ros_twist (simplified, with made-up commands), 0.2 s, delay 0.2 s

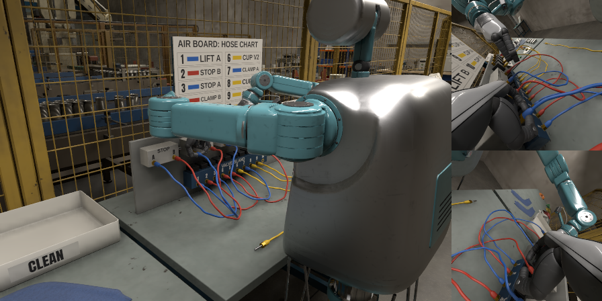R 508 -78 236, 21 0 -98, 0 100 0, 8, tips 17 30 106, 18 63 108, 7 43 74. L 565 50 179, 2 0 -100, -1 100 0, 3, tips 18 -33 107, 19 -57 107, 6 -45 62. Base. Camera -261 729 541, 68 -67 -30, -70 -71 0

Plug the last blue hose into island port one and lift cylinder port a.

right_twist: {linear: {x: 0.000, y: 0.000, z: 0.000}, angular: {x: 0.00, y: 0.00, z: 0.00}}
right_gripper: {position: 0.008}
right_thumb: {thumb_x: 0.000, thumb_y: 0.000, thumb_z: 0.000}
right_index: {index_x: 0.000, index_y: 0.000, index_z: 0.000}
right_middle: {middle_x: 0.000, middle_y: 0.000, middle_z: 0.000}
left_twist: {linear: {x: 0.000, y: 0.000, z: 0.000}, angular: {x: 0.00, y: 0.00, z: 0.00}}
left_gripper: {position: 0.005}
left_thumb: {thumb_x: 0.000, thumb_y: 0.011, thumb_z: 0.003}
left_index: {index_x: 0.000, index_y: -0.016, index_z: 0.004}
left_middle: {middle_x: 0.000, middle_y: 0.000, middle_z: 0.000}
cmd_vel: {linear: {x: 0.000, y: 0.000}, angular: {z: 0.00}}
